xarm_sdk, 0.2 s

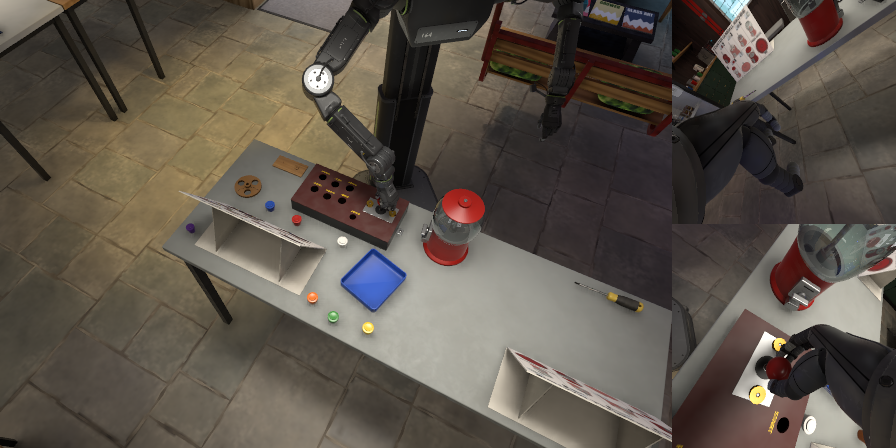R 456 -259 919, -30 -24 -92, 72 58 -38, 28, tips 12 19 104, 20 60 105, 5 60 105, -8 33 50, -18 33 45. L 308 374 952, 0 0 -100, -94 35 0, 33, tips 13 -8 92, 13 -70 93, 5 -37 62, -8 -34 55, -18 -33 50. Base. Camera 1244 -587 2090, -53 11 -84, 21 98 0
right.set_servo_cartesian([456.4, -258.7, 918.5, -157.4, 0.3, 128.7])
right.set_gripper_position(298)
right.move_thumb(12.4, 19.2, 104.4)
right.move_index(20.4, 59.9, 105.4)
right.move_middle(5.3, 60.1, 105.1)
right.move_ring(-7.9, 33.4, 49.5)
right.move_little(-17.7, 33.0, 44.8)
left.set_servo_cartesian([307.6, 374.4, 952.5, 179.8, -0.2, -110.3])
left.set_gripper_position(347)
left.move_thumb(12.6, -8.1, 92.0)
left.move_index(12.5, -70.4, 92.6)
left.move_middle(4.7, -37.0, 62.1)
left.move_ring(-8.2, -33.7, 55.3)
left.move_little(-18.1, -32.9, 50.3)
base.move(0.0, 0.0, 0.0)

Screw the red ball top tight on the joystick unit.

right.set_servo_cartesian([458.5, -259.5, 919.1, -158.0, 0.1, 87.7])
right.set_gripper_position(139)
right.move_thumb(12.4, 24.5, 103.5)
right.move_index(20.0, 57.8, 104.3)
right.move_middle(5.2, 58.0, 104.0)
right.move_ring(-8.0, 34.4, 49.0)
right.move_little(-17.7, 34.0, 44.8)
left.set_servo_cartesian([307.6, 374.2, 952.6, 179.7, -0.2, -110.3])
left.set_gripper_position(349)
left.move_thumb(12.4, -8.5, 91.8)
left.move_index(12.5, -69.6, 92.2)
left.move_middle(4.7, -37.0, 61.7)
left.move_ring(-8.2, -33.8, 54.8)
left.move_little(-18.0, -32.9, 50.3)
base.move(0.0, -0.1, 0.0)
